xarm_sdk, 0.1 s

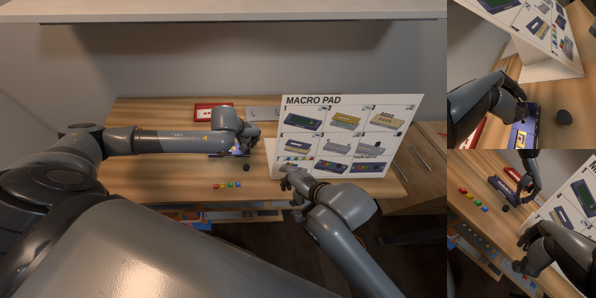R 370 -100 54, -5 -3 -100, 85 52 -5, 31, tips 17 23 123, 26 71 125, 6 71 125, -13 40 67. L 510 83 45, -1 0 -100, -85 53 0, 14, tips 16 -32 123, 25 -63 125, 6 -62 124, -13 -40 62. Head 22 56. Camera 116 27 596, 52 21 -83, 37 -93 0
right.set_servo_cartesian([369.8, -100.4, 53.7, -176.9, 0.0, 121.2])
right.set_gripper_position(277)
right.move_thumb(16.7, 22.8, 123.4)
right.move_index(25.7, 70.6, 124.6)
right.move_middle(5.6, 70.6, 124.5)
right.move_ring(-13.1, 40.5, 66.9)
left.set_servo_cartesian([510.4, 82.6, 44.7, 179.9, -0.4, -121.7])
left.set_gripper_position(127)
left.move_thumb(16.0, -31.8, 123.3)
left.move_index(25.0, -63.1, 125.1)
left.move_middle(5.6, -62.2, 124.2)
left.move_ring(-13.2, -40.4, 62.2)
head.move(21.9, 56.0)

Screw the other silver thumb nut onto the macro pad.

right.set_servo_cartesian([369.7, -100.7, 53.3, -176.9, 0.0, 121.2])
right.set_gripper_position(276)
right.move_thumb(16.8, 23.4, 123.9)
right.move_index(25.7, 70.2, 124.6)
right.move_middle(5.6, 70.2, 124.7)
right.move_ring(-13.2, 39.7, 66.4)
left.set_servo_cartesian([510.9, 81.8, 42.6, 179.9, 0.3, -98.7])
left.set_gripper_position(133)
left.move_thumb(16.9, -30.8, 123.3)
left.move_index(24.9, -63.1, 124.3)
left.move_middle(5.6, -62.6, 124.2)
left.move_ring(-13.3, -40.0, 65.9)
